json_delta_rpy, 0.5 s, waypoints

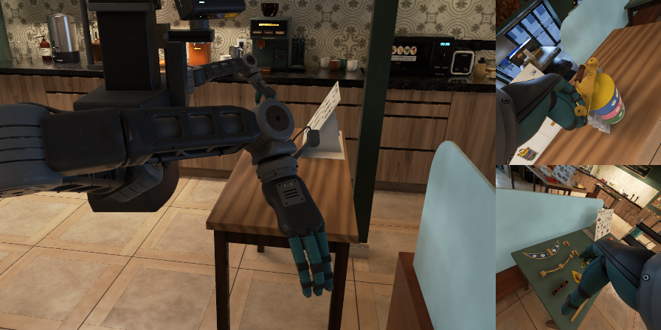R 362 -445 1053, 13 5 -99, 26 -96 -1, 96, tips 15 -12 123, 21 106 124, 4 106 125, -13 107 122. L 351 750 974, 1 0 -100, -83 56 -1, 20, tips 17 -27 124, 24 -62 126, 7 -62 125, -10 -42 56. Base. Camera 262 -990 1438, 1 93 -38, 100 -1 0

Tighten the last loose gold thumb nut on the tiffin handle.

{"right": {"position": {"x": 0.2, "y": -0.1, "z": 0.2}}, "left": {"position": {"x": -3.2, "y": 0.4, "z": 4.7}, "rotation": {"roll": 0.3, "pitch": 0.3, "yaw": 39.1}, "grip": 0.37, "thumb": {"thumb_x": 0.4, "thumb_y": 6.1, "thumb_z": 0.1}, "index": {"index_x": -0.2, "index_y": -10.5, "index_z": -0.1}, "middle": {"middle_x": 0.1, "middle_y": -9.1, "middle_z": 0.6}, "ring": {"ring_x": 0.0, "ring_y": 0.8, "ring_z": 3.5}}, "base": {"forward": 0.0, "left": 0.1, "turn_left": 0.0}}
